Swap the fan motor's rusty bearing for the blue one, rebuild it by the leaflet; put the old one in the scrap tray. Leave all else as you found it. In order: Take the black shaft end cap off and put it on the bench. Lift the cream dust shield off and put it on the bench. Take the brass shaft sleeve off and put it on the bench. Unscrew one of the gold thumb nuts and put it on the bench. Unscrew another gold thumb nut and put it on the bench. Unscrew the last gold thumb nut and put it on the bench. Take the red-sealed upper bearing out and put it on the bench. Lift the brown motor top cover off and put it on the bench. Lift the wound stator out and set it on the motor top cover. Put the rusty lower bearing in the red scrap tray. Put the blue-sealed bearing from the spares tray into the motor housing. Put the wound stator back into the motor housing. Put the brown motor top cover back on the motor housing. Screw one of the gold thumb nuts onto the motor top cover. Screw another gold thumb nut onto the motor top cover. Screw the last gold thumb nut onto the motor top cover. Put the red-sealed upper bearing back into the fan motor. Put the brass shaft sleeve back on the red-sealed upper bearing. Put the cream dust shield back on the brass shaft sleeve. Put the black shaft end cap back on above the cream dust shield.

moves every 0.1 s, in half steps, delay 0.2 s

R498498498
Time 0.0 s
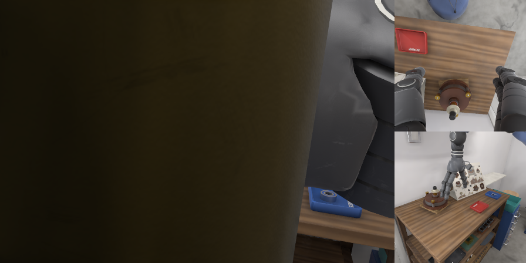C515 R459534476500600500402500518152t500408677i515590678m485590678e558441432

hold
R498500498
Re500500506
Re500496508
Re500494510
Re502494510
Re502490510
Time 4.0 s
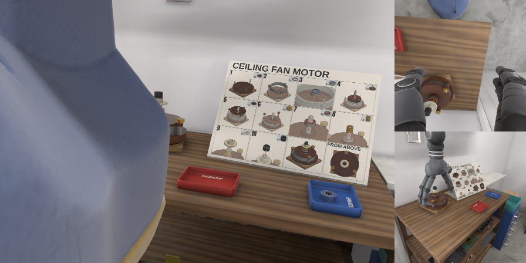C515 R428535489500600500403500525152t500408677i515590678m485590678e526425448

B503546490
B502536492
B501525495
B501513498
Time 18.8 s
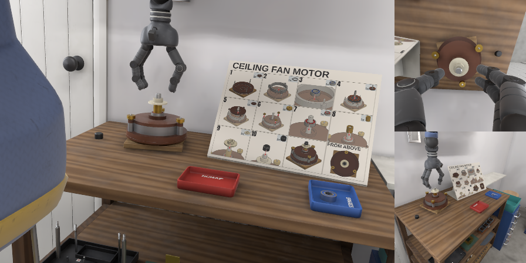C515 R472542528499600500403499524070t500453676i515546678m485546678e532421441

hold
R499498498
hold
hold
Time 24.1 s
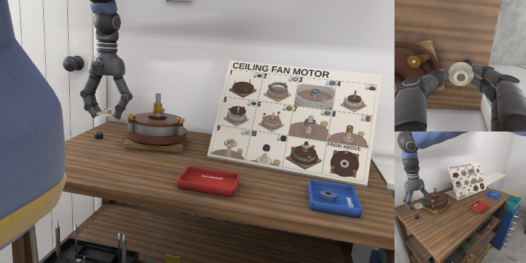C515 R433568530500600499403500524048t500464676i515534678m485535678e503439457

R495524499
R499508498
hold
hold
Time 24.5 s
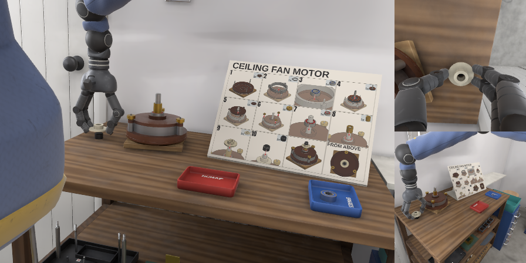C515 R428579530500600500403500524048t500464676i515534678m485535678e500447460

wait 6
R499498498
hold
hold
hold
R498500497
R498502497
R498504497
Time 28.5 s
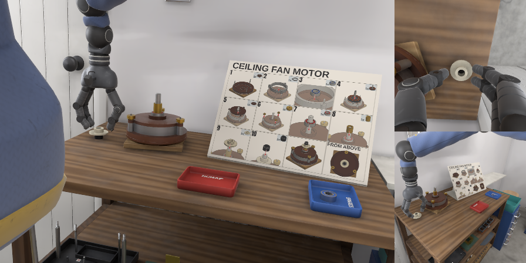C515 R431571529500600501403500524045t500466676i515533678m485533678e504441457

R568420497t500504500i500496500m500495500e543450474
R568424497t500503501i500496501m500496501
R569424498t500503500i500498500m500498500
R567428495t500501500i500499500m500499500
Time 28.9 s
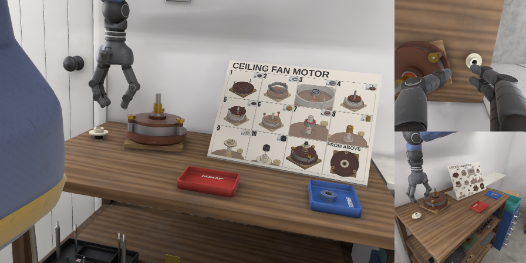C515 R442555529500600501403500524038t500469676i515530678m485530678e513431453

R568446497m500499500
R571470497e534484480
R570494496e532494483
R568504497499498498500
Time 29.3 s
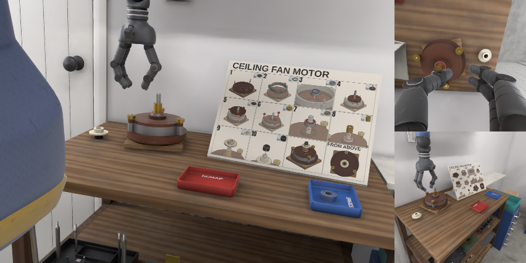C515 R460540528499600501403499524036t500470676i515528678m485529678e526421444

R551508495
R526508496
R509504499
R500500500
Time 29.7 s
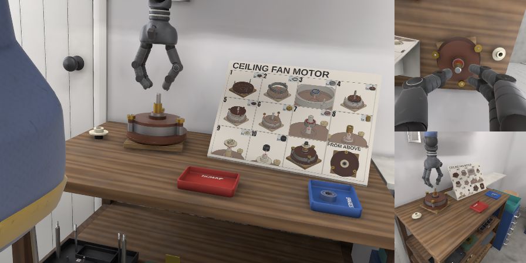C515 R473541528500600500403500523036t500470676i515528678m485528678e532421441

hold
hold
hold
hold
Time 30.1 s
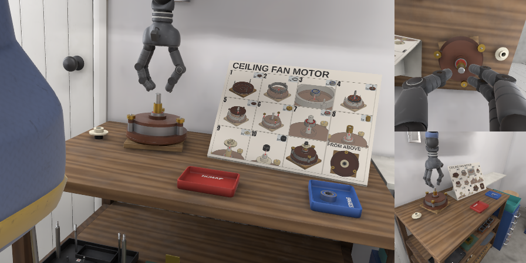C515 R474542528500600500403500523036t500470676i515528678m485528678e532422441

hold
R499518498
R499540498
R497554499
R497554499e498536515
R497540499e497526511
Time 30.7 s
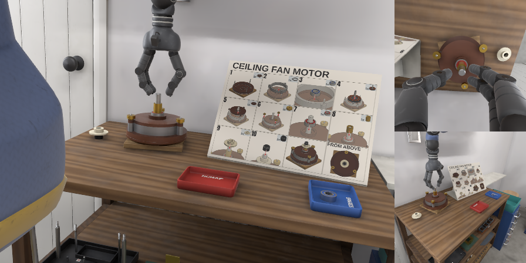C515 R474547528500600500403500523036t500470676i515528678m485528678e533424442

R496524498
R495514496
R498508497
R499504498
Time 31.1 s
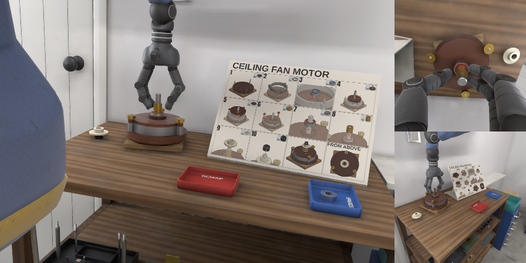C515 R474557528500600500403500523036t500470676i515528678m485528678e533430444

hold
hold
Rt500505500i500495500m500495500
hold
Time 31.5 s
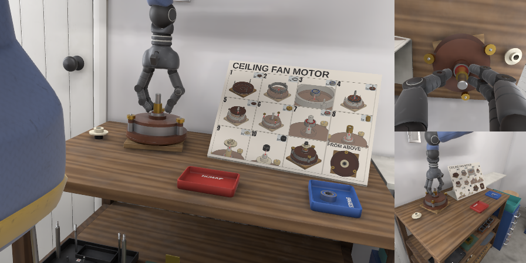C515 R474558528500600500403500523036t500470676i515528678m485528678e533431444

Rm500495500
Rt500505500i500495500m500495500
Ri500495500m500495500
Rt500504500i500495500m500495500
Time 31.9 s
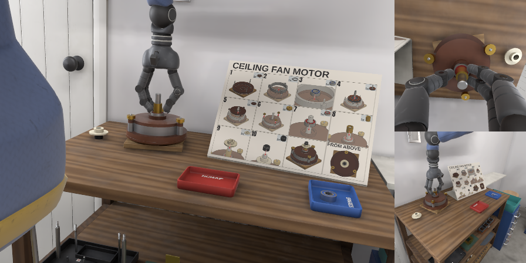C515 R474558528500600500403500523026t500475676i515524678m485523678e533431444

Rt500504500i500495500m500499500
Rt500504500i500495500
Rt500501499i500499499m500498499
Rt500504498i500496498m500495498
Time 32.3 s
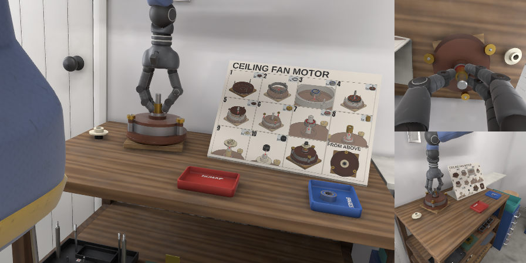C515 R474558528500600500403500523017t500480677i515519678m485520678e533431444

Rt500507497i500494497m500492497
Rm500493498
Rt500508497i500493498
hold
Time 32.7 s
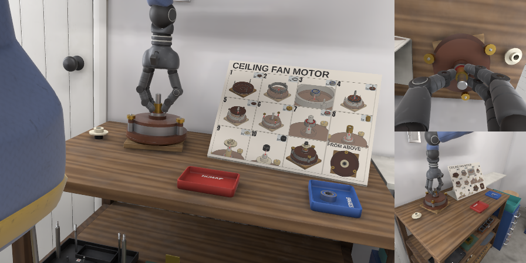C515 R474558528500600500403500523014t500481676i515518677m485517677e533431444

Rt500508497i500493498m500494498
hold
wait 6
R497470499
R497442499
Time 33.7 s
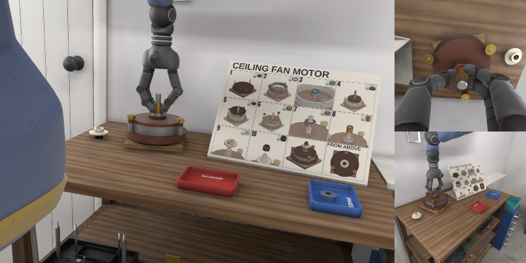C515 R474558528500600500403500523013t500482676i515517678m485517677e533431444

R496420498t500509497i500492497
R494418494t500510497i500491497m500492498e490456487
R484436481t500511495i500490496m500491497
R469464463t500512495
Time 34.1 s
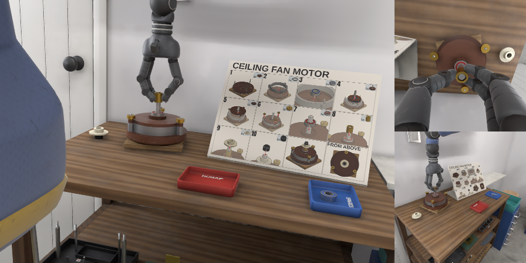C515 R474548528500600500403500523013t500482676i515517678m485517677e533425442

R457488444
R449506430
R449530430e505514504
R449550435e500526512
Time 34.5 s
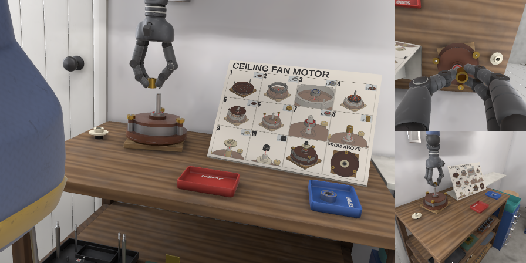C515 R467539518500600501403500523012t500482675i515517677m485517678e535419439

R451562441e500538516
R454568442e500546519
R458574446e496548521
R461580451e494554522
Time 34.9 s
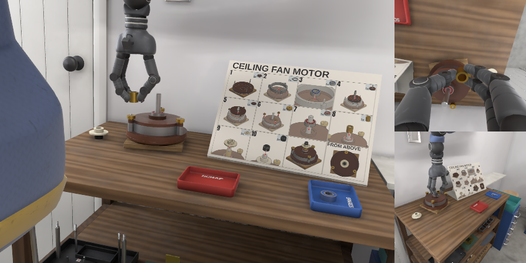C515 R456551504501600500403500523012t500482675i515517677m485517678e535426441

R466584455e493560523
R473584463e492560521
R483574475e494554517
R490560483
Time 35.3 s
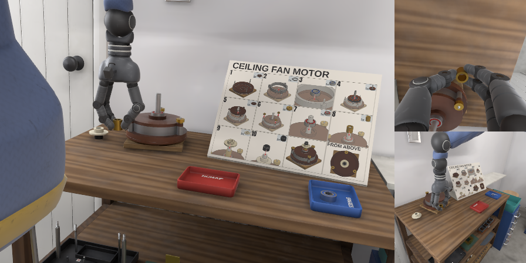C515 R449570494501600500403501523012t500482675i515517677m485517678e532437446

R495538491
R497522495
R497506499
hold
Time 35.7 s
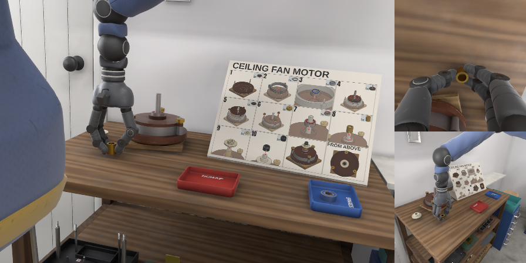C515 R447581491500600500403500523012t500482675i515517677m485517678e532443448

hold
hold
hold
Rt500506498i500495498m500495498
Rt500499500i500499500m500499500
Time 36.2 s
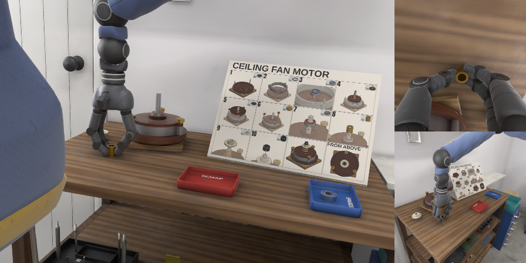C515 R447582491500600500403500523012t500482675i515517677m485516677e532444448

Rt500499500i500501500m500502500
Rt500498500i500503500m500503500
Rt500497500i500504500m500504500
Rt500492500i500509500m500509500
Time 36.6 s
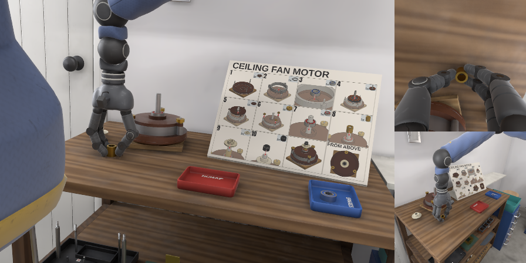C515 R447582491500600500403500523015t500480676i515518678m485518678e532444448

Rt500486500i500512500m500513500
Rt500486500i500509500
Rt500488501m500509501
Rt500498501i500502501m500506501
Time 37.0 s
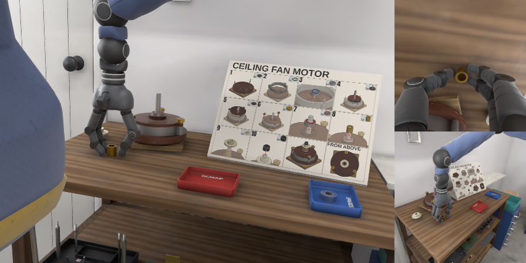C515 R447582492500600500403500523039t500468676i515529677m485529677e532444448

R497484499t500503501i500497501m500498501
R497460499m500496500
R501434506500510500500t500505500i500497500m500495500e504460488
R507412519500528500500t500503499i500497499m500498499
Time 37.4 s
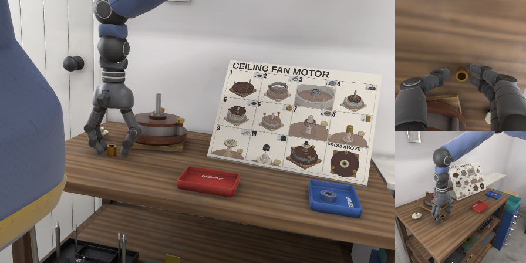C515 R447580492500600500403500523042t500466677i515529678m485532678e532444448

R514402536500540500500t500509497i500493498m500494498
R523406549499544498500t500503499i500498499m500498499
R526416559499546498500t500507499i500495499m500495499e497466490
R529422569499546498500t500498501i500504501m500502501e494472494
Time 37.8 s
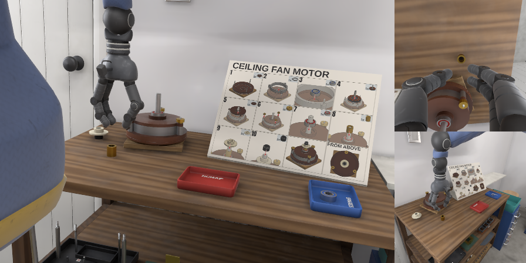C515 R451559499500600500412500548029t500473675i515524677m485526677e535432444

R530428573500546500500t500498501e487476498
R531432575500546500500e473456498
R531448575499546498500t500498501e466464502
R533470578502546499500e470498513
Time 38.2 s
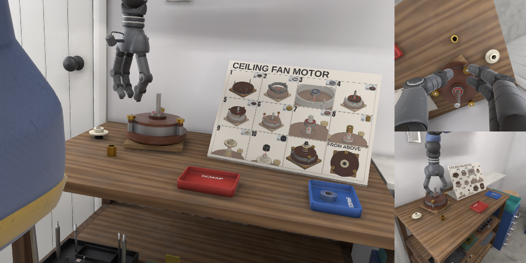C515 R458543515500600499434500575032t500472676i515527678m485527678e532424442

R536494583502546499500e474526523
R543502591502546499500e466534529
R541510585502546499500e457530530
R534516577502546499500e451522527
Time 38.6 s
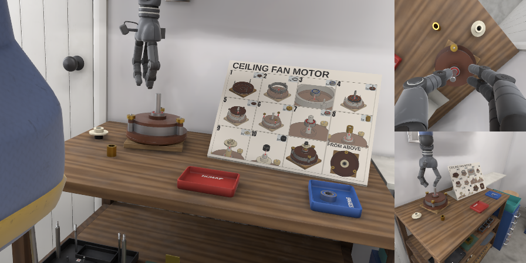C515 R466540534500600499465501594034t500471677i515527678m485527678e525426446

R525530557503546498500e463534527
R516550535502546496500e481552523
R510556517503546498500
R502538508503546498500
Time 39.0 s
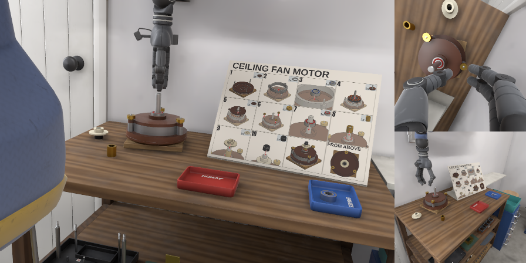C515 R473547547500600499501501600034t500471677i515527678m485527678e518432451

R501518502502536499500
hold
R496498498
hold
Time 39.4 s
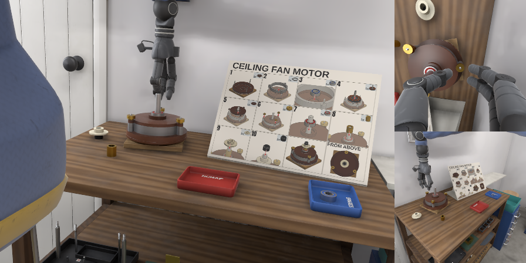C515 R474553549500600499525501597034t500471677i515527678m485527678e519438453

hold
hold
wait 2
R499508498500514500500
R499518498500526500500
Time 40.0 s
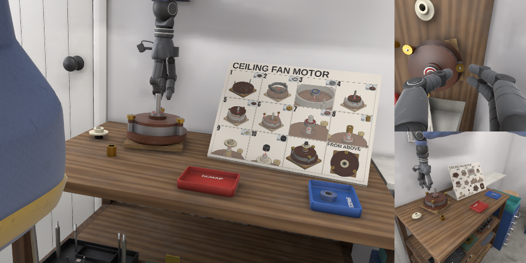C515 R473553549500600500525500597034t500471677i515527678m485527678e519439453

R496524498500528500500
R496524498502526499500
R496522498502522499500
R497516499500516500500
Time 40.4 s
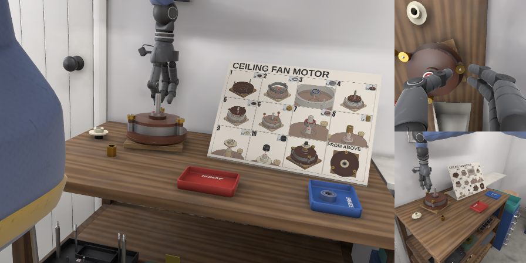C515 R473557549500600500539500592034t500471677i515527678m485527678e520443453

R497510499
R496508498500502500500e490510506
Re489502504
hold
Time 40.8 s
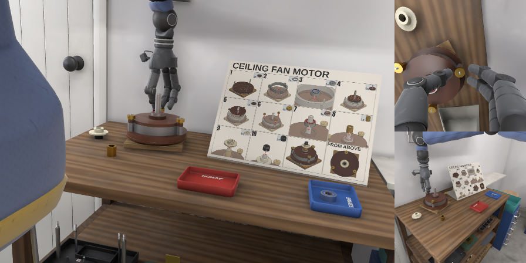C515 R473561549500600500550500586034t500471677i515527678m485527678e520447454

hold
Rt500504500i500496500m500497500
R499498498t500505500m500496500
Rt500505500i500495500
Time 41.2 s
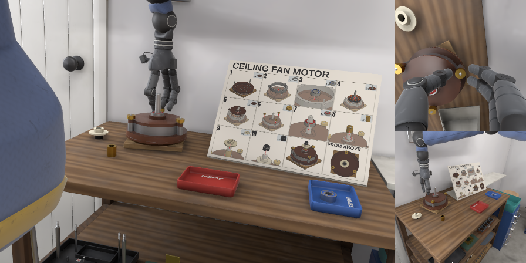C515 R473562549500600500550500586034t500471677i515527678m485527678e520446454

Rt500505500i500495500m500496500
R497498499t500505500i500495500m500496500
Rt500505500i500495500m500496500
Rt500500499i500495500m500496500
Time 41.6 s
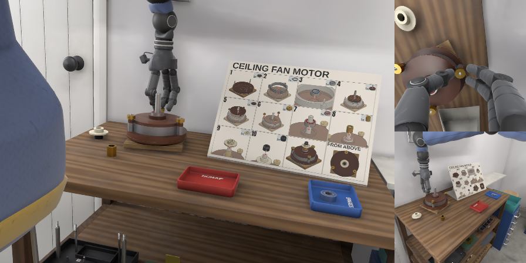C515 R473562549500600500550500586022t500477677i515521678m485523678e520446454

Rt500499499i500495500m500496500
Ri500495500m500496500
Ri500495500m500496500
Ri500495500m500496500
